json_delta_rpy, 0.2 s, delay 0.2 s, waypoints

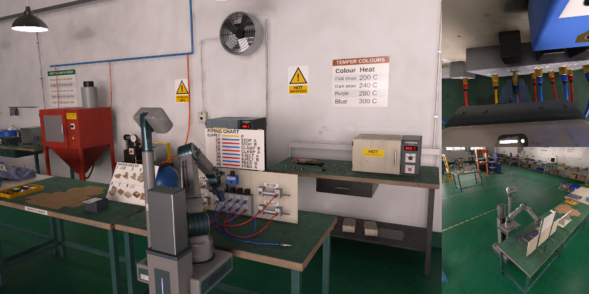R 649 209 934, 48 0 -88, 0 -100 0, 14. Base. Camera -1289 -938 1625, 85 50 -16, 50 -86 -3

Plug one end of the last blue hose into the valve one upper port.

{"arm": {"position": {"x": 3.6, "y": 0.5, "z": -2.1}, "rotation": {"roll": 0.2, "pitch": -0.7, "yaw": 0.9}, "grip": 0.25}, "base": {"forward": 0.1, "left": 0.0, "turn_left": 0.0}}
